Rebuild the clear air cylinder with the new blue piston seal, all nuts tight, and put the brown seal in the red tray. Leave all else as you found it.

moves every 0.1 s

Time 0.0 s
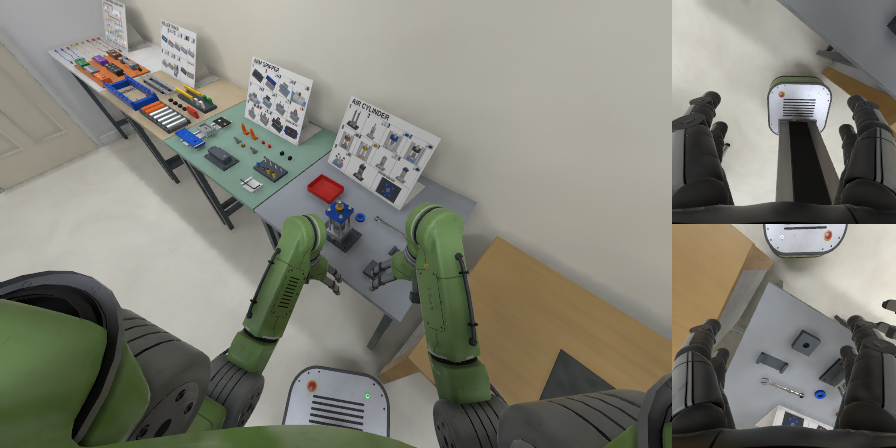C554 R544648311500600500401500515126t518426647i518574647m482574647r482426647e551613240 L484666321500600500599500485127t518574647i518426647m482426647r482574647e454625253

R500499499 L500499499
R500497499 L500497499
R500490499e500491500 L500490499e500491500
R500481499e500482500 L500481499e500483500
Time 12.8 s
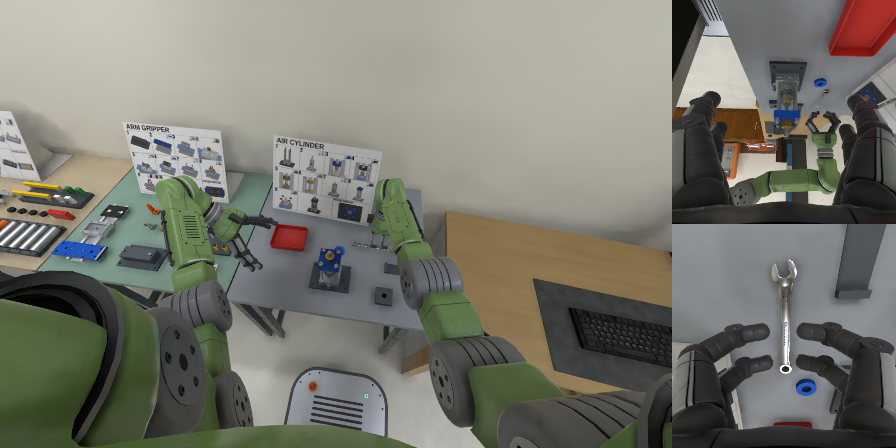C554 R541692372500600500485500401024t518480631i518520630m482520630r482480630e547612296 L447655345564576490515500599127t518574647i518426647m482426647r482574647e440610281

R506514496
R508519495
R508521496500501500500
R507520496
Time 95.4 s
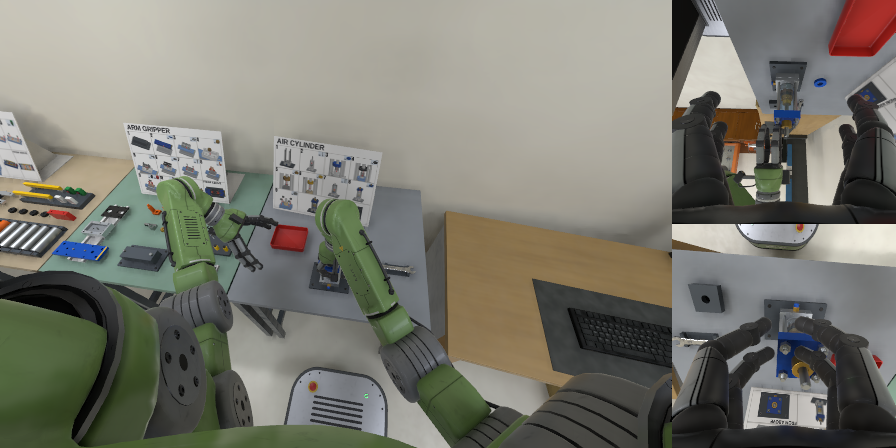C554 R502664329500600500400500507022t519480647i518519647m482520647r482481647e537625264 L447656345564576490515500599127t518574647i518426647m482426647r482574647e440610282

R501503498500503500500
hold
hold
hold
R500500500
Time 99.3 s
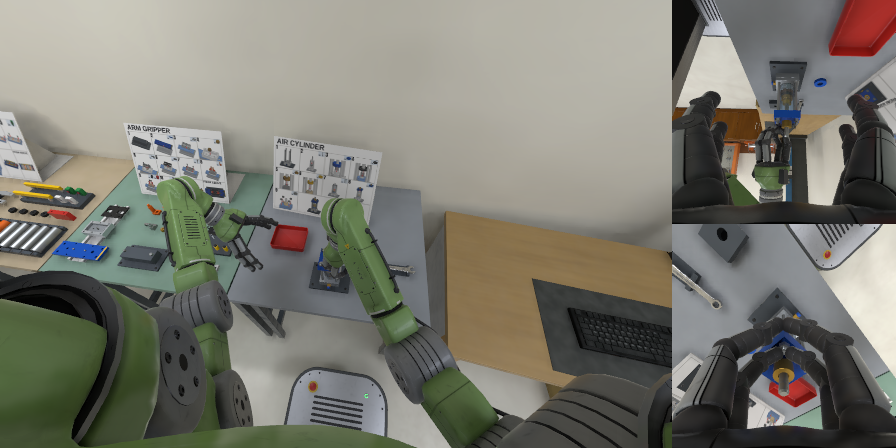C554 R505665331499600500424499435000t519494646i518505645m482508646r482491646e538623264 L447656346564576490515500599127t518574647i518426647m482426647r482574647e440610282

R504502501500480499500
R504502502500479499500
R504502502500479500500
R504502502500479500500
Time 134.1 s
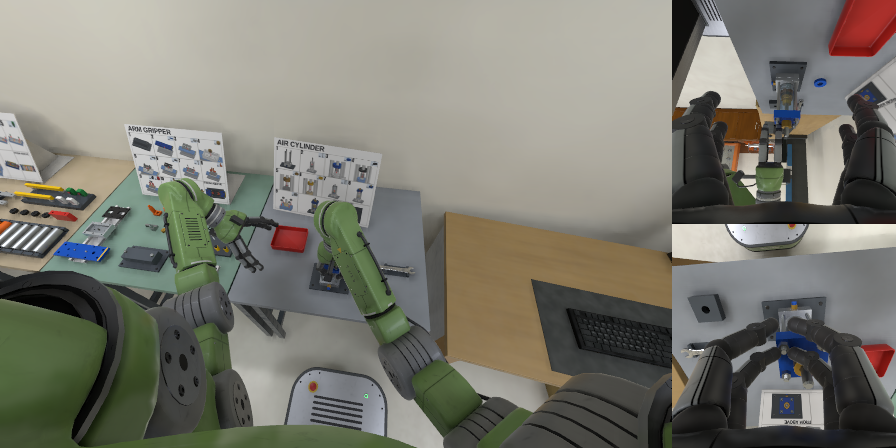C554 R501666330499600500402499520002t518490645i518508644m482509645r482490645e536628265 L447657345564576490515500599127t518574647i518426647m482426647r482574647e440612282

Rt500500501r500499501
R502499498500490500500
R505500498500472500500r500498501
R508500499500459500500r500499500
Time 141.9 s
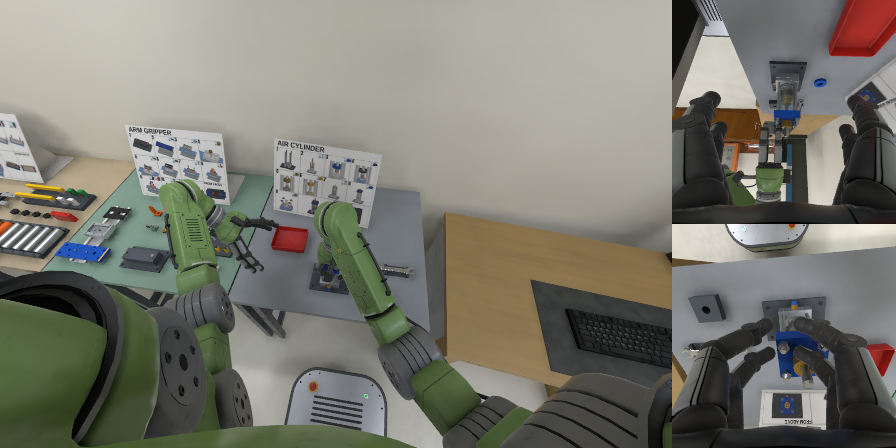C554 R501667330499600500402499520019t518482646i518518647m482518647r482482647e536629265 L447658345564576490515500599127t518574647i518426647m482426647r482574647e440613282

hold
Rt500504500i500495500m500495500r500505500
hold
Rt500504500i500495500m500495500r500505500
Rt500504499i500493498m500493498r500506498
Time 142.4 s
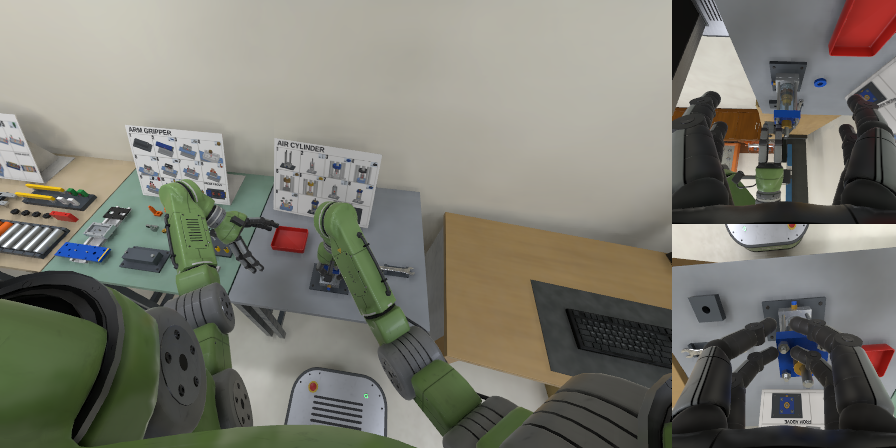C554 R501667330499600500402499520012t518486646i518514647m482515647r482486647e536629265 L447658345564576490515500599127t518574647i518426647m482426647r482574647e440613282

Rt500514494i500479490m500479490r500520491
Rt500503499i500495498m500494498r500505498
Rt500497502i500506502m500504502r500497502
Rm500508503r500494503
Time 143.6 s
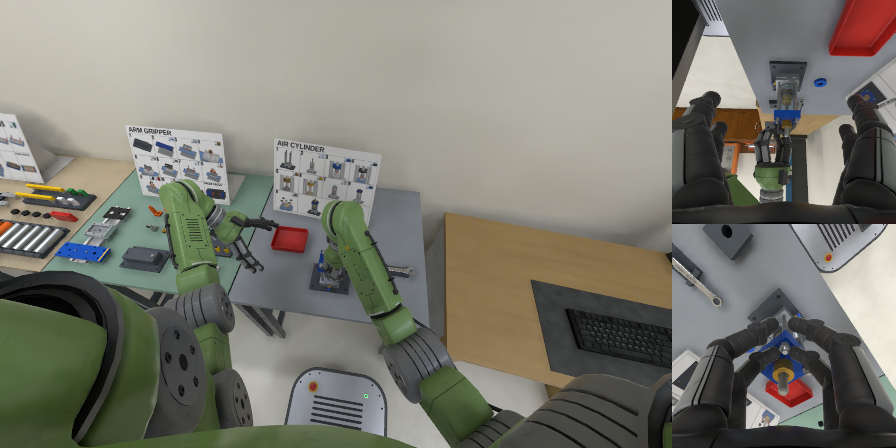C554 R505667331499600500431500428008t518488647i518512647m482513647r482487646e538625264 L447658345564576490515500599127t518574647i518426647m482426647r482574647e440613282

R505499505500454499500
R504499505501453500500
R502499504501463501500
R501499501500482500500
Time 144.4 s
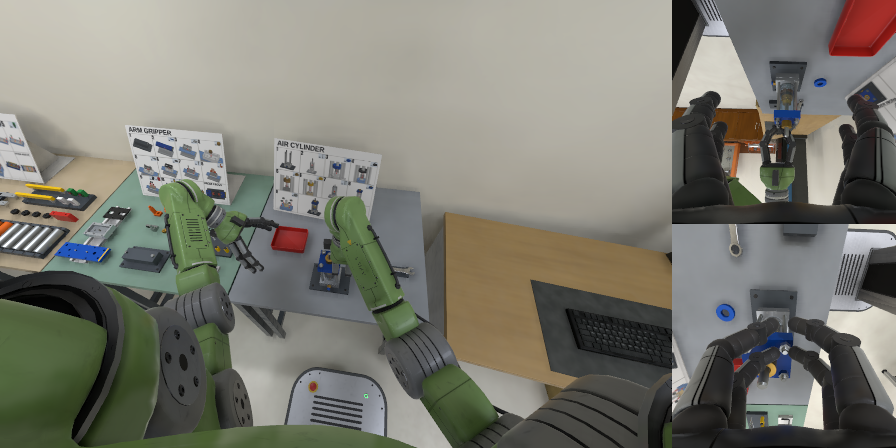C554 R506667333500600500491500400009t518488647i518512647m482512647r482487646e538622265 L447658345564576490515500599127t518574647i518426647m482426647r482574647e440613282

Rm500506499
Rm500505500r500495500
hold
R501499497500510500500
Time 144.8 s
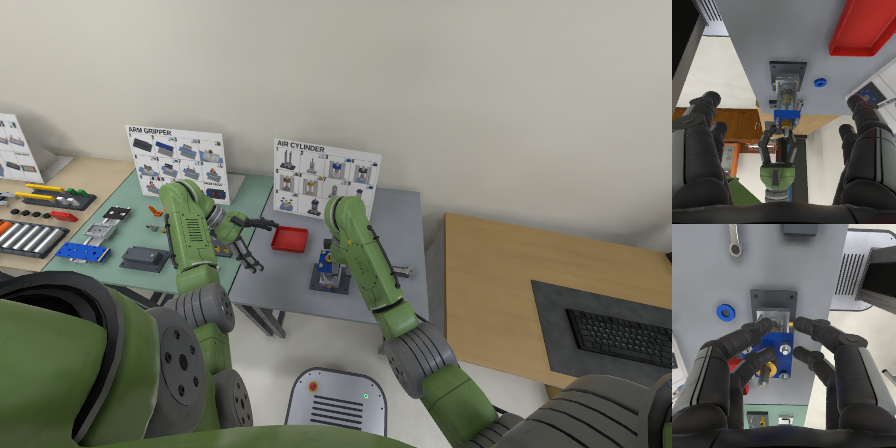C554 R506667333500600500489500401020t518482647i518518647m482518647r482482646e538622265 L447658345564576490515500599127t518574647i518426647m482426647r482574647e440613282

R500500494500528500500
R499500493500541500500
R497500493500546500500
R496499493500547500500
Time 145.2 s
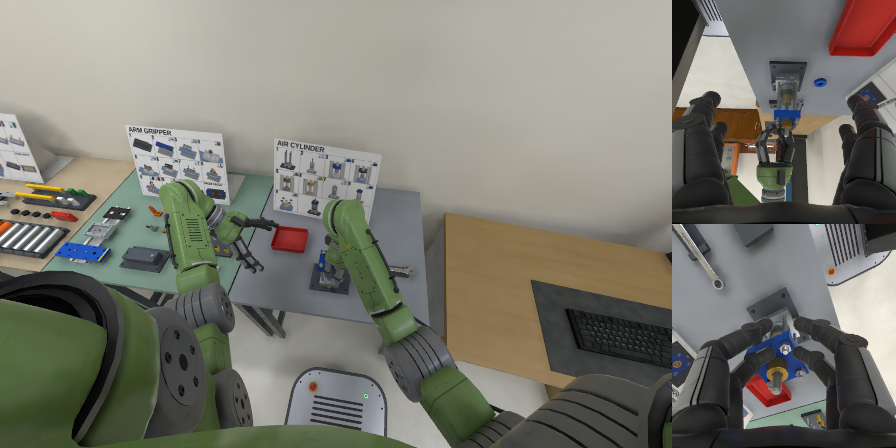C554 R505667331500600500437500422020t518482647i518518647m482518647r482482646e538625264 L447658345564576490515500599127t518574647i518426647m482426647r482574647e440613282

R495500494500547500500
R494500495500547500500
R494500496500546500500
R494500497500546501500
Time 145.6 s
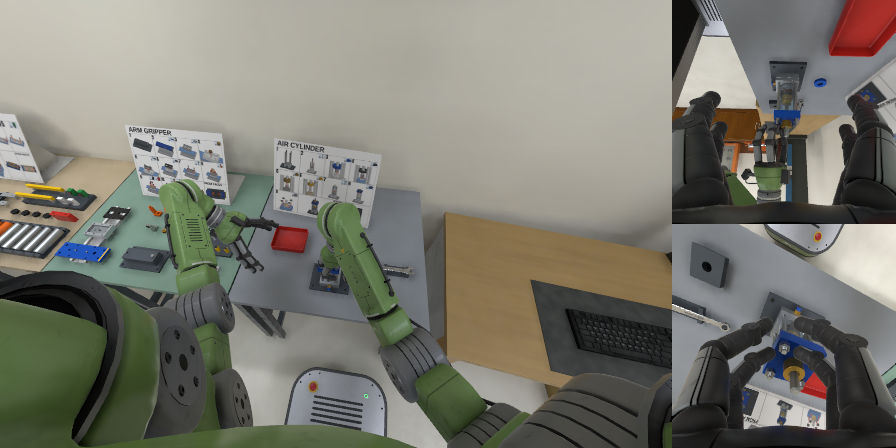C554 R503667330500600500402500478020t518482647i518518647m482518647r482482646e537628264 L447658345564576490515500599127t518574647i518426647m482426647r482574647e440613282

R494500498500547501500
R496500499499537500500
R498499499499519500500
R500499499
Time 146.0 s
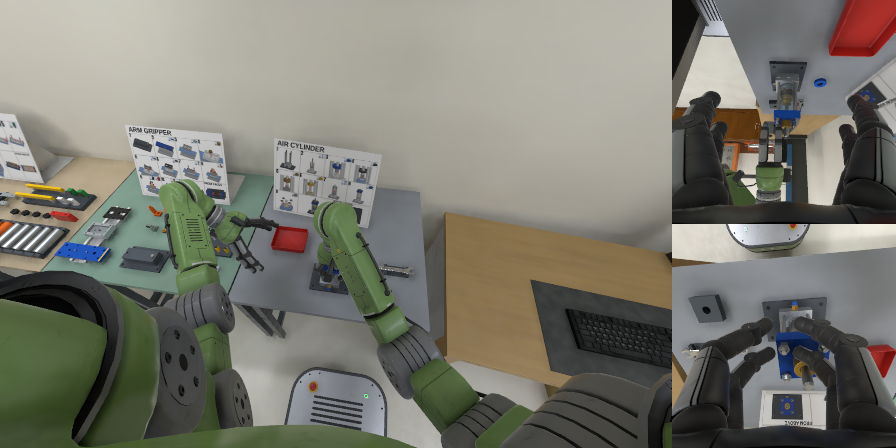C554 R501668330500600500402500520020t518482647i518518647m482518647r482482646e536629265 L447658345564576490515500599127t518574647i518426647m482426647r482574647e440613282

hold
hold
Rt500505500i500495500m500495500r500504500
hold
Rt500505500i500495500m500494500r500504500
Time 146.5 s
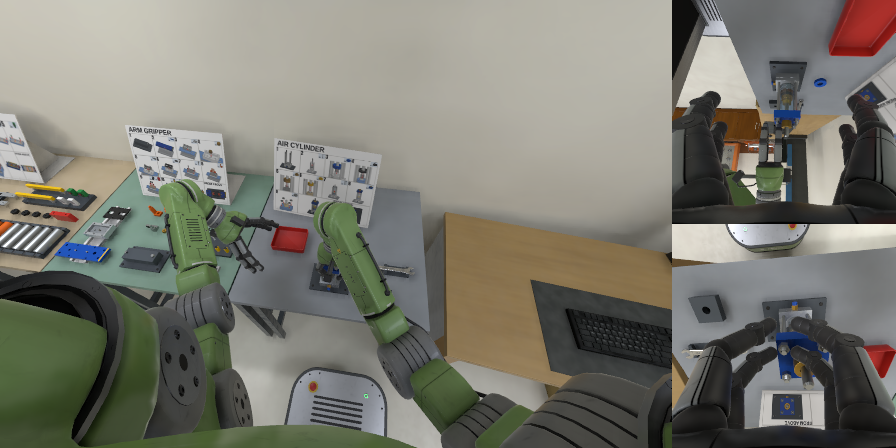C554 R501668330500600500402500520012t518486647i518514647m482514647r482485646e536629265 L447658345564576490515500599127t518574647i518426647m482426647r482574647e440613282

Rt500504500i500495500m500495500r500504500
Rt500503500r500504500
Rt500509496i500488495m500487494r500512495
Rt500505498i500493497m500491496r500507497
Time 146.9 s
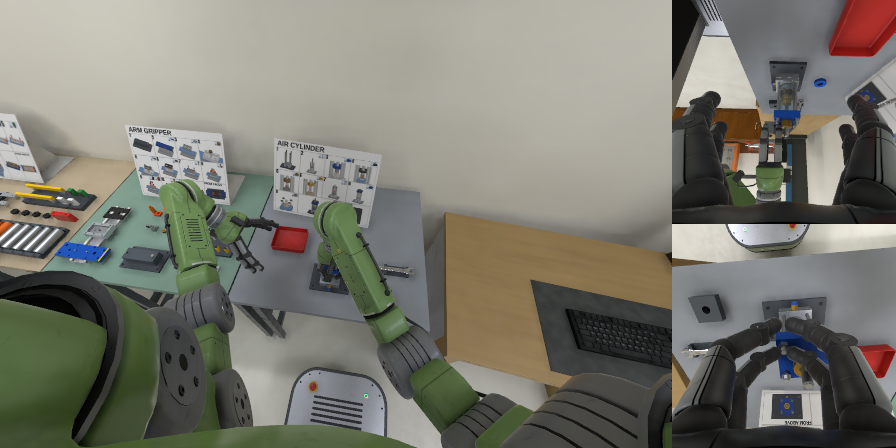C554 R501667330500600500402500520000t518493645i518507645m482509646r482490645e536629265 L447658345564576490515500599127t518574647i518426647m482426647r482574647e440613282

Rt500499501i500501501m500501500r500501501
Rm500502501
hold
Rt500499500m500502501
Rr500501500
Rm500502501
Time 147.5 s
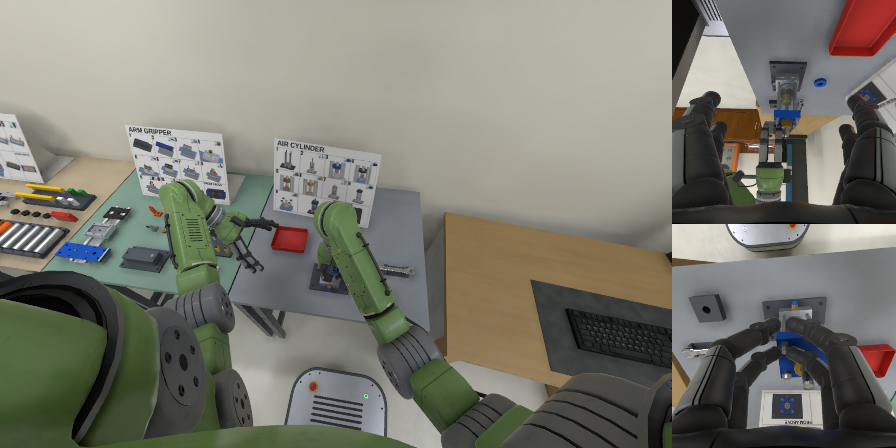C554 R501667330500600500402500520004t518490647i518510647m482510646r482489647e536629265 L447658345564576490515500599127t518574647i518426647m482426647r482574647e440613282

R502500498500490500500
R505500498500472500500r500502500
R508501499500459500500m500501501
R508501500501454500500
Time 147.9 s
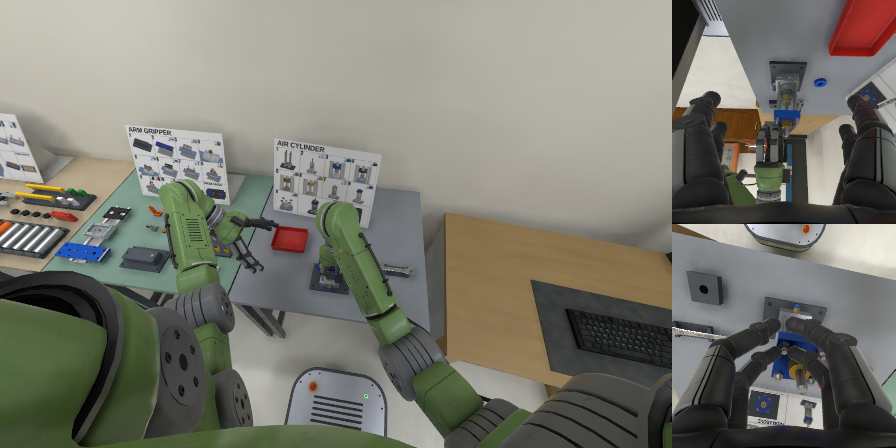C554 R502667329500600500400500495004t518490646i518510647m482511647r482489647e537628264 L447658345564576490515500599127t518574647i518426647m482426647r482574647e440613282

R508500501501453500500
R507500502500453500500m500499500
R506500504500453500500r500502499
R506500504500453500500m500498499
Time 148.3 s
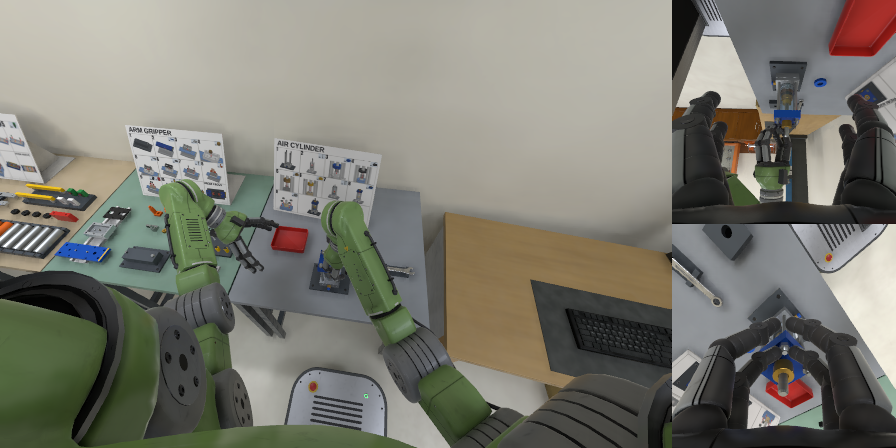C554 R505667331499600500431500428004t518490646i518510647m482512648r482490647e538626264 L447658345564576490515500599127t518574647i518426647m482426647r482574647e440613282

R505500505500453500500m500497499
R504500505500454500500r500501499
R502500504501464500500m500497499
R502500502501481500500
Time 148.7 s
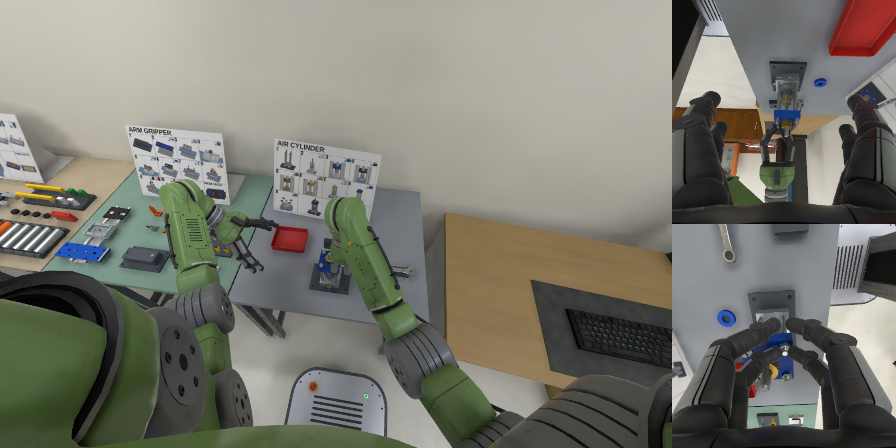C554 R506668333499600500485500401004t518490646i518510647m482511647r482490647e538623265 L447658345564576490515500599127t518574647i518426647m482426647r482574647e440613282

R501500500m500497499
hold
Rm500497499
Rt500494500i500506500m500503499r500495500
Rt500492500i500508500m500506499r500492500
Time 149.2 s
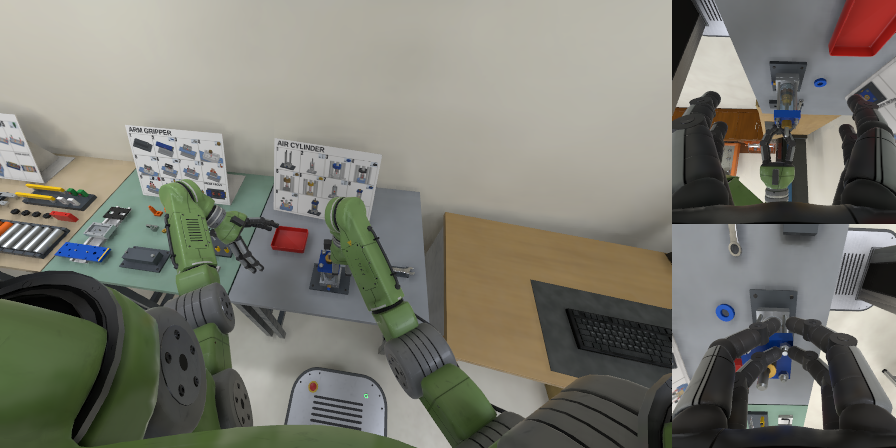C554 R506668333499600500491500400006t518489647i518511647m482512647r482489646e538623265 L447658345564576490515500599127t518574647i518426647m482426647r482574647e440613282

Rm500507499r500491500
Rr500495500
Ri500502500m500503500
Rm500501501
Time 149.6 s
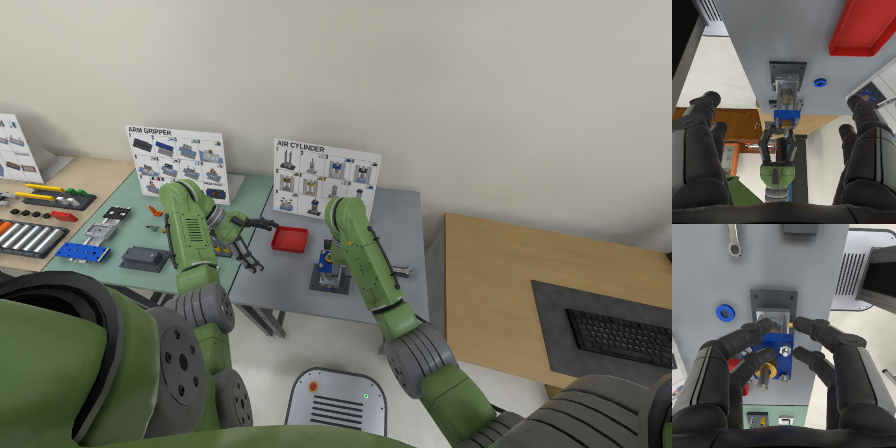C554 R506668333499600500490500400019t518482646i518517647m482518646r482481646e538623265 L447658345564576490515500599127t518574647i518426647m482426647r482574647e440613282

R500499497500510500500e500495499 Le500501501
R500499494500528500500
R499499492500541500500
R498500492500546500500
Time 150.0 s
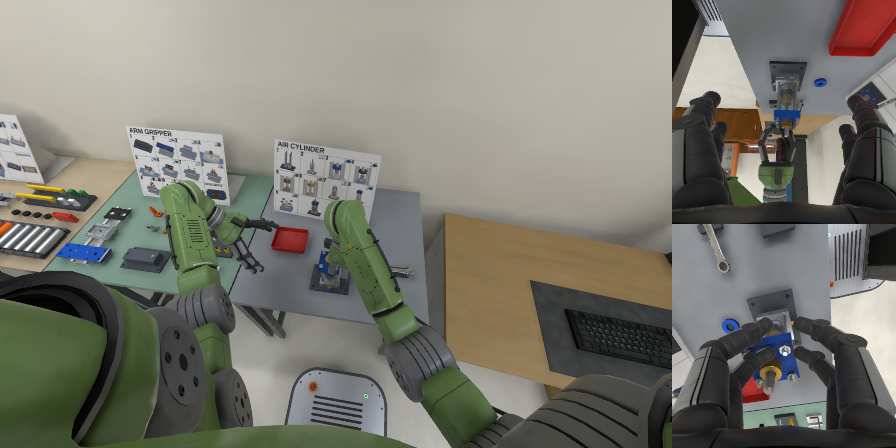C554 R506669332500600500458500409020t518482646i518518647m482518647r482482646e539624264 L447659345564576490515500599127t518574647i518426647m482426647r482574647e440614282

R496499494500547500500
R495500494500547500500
R495500495499546500500
R495499496499546500500
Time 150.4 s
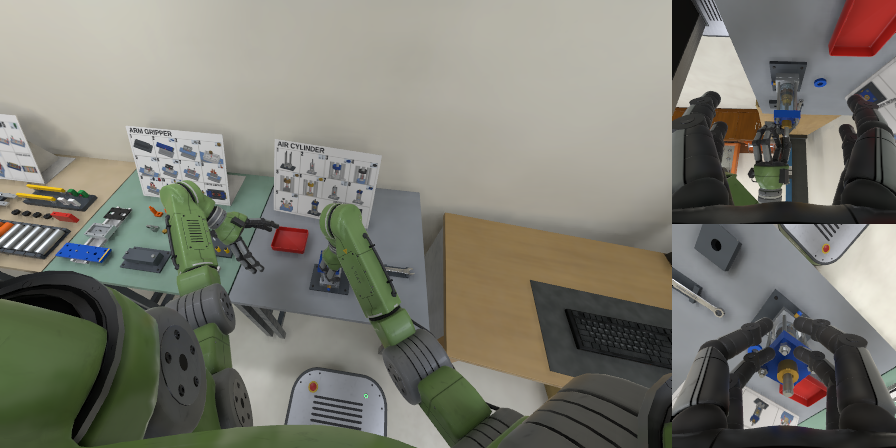C554 R504669330500600500415500448020t518482646i518518647m482518647r482482646e538627263 L447659345564576490515500599127t518574647i518426647m482426647r482574647e440614282

R494499497500547500500
R493499499500547501500
R495499499500537501500
R498499499500519500500
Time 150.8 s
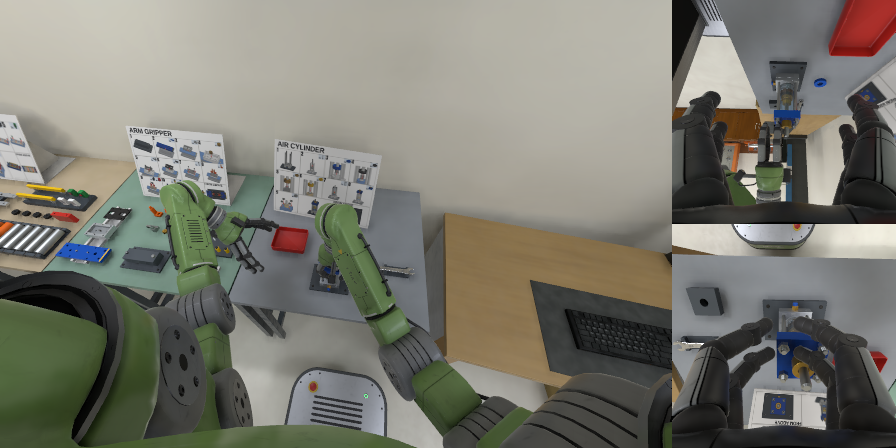C554 R501668330499600500401499516020t518482646i518518647m482518647r482482646e536629265 L447659345564576490515500599127t518574647i518426647m482426647r482574647e440614282

hold
hold
Rt500503500i500497500m500497500r500502500
Rt500505500i500495500m500494500r500504500
Ri500495500r500504500
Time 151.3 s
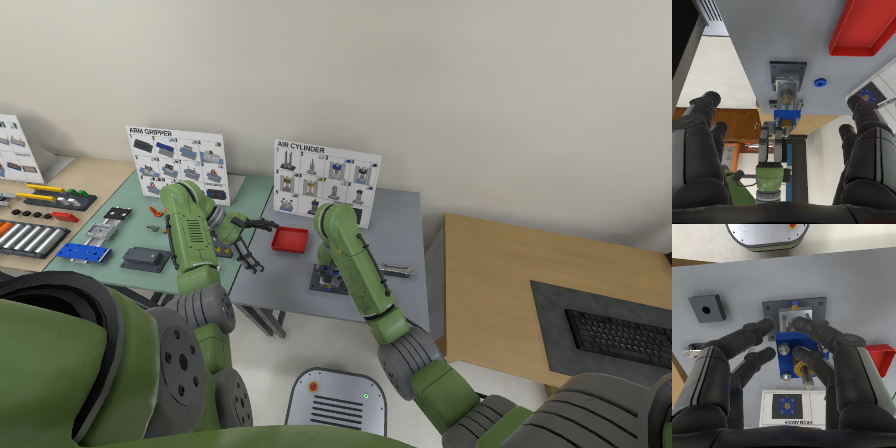C554 R501668330500600500402500520015t518484647i518516647m482516647r482483646e536630265 L447659345564576490515500599127t518574647i518426647m482426647r482574647e440614282

Rt500505500i500494500m500494500r500504500
Rt500505500i500494500m500494500r500504500
Rt500505500i500494500m500494500r500504500
Rt500505500i500494499m500499499r500504500
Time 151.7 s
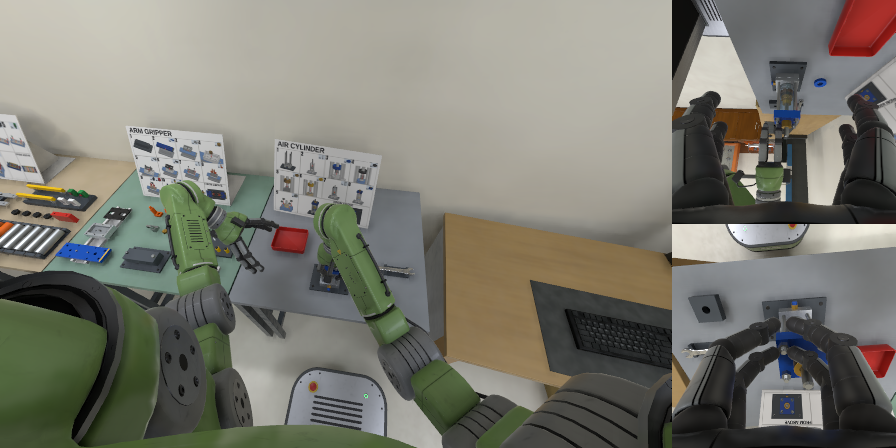C554 R501668330500600500402500520004t518490647i518510647m482511647r482487646e536630265 L447659345564576490515500599127t518574647i518426647m482426647r482574647e440614282

Rt500505500i500495500m500500499r500505500
Rt500502499i500495498m500493497r500505498
Rt500504497i500492496m500488496r500508496
Rt500506497i500490495m500487496r500509496
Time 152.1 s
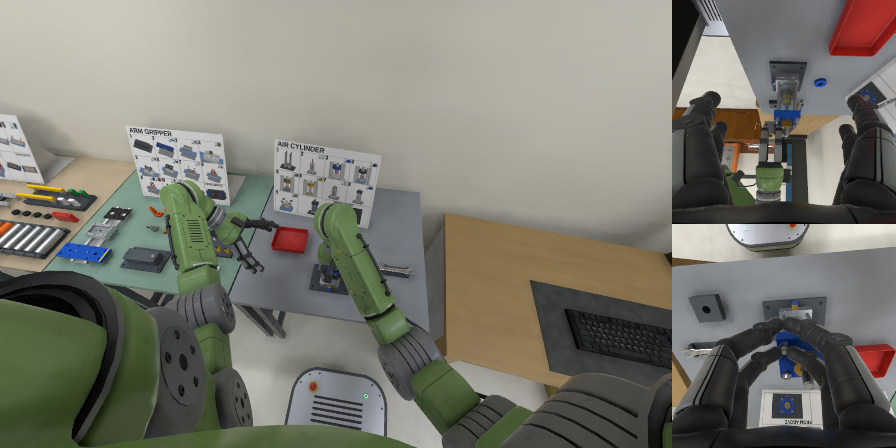C554 R501668330500600500402500520000t518493646i518506646m482509646r482490646e536629265 L447659345564576490515500599127t518574647i518426647m482426647r482574647e440614282

Ri500490496m500488496r500509496
Rt500507497i500490495m500487495r500511496
Rt500508497i500488495m500486494r500512495
R502502499t500509496i500487494m500485493r500514494
R502503499500497500500t500510495i500486493m500483492r500515493
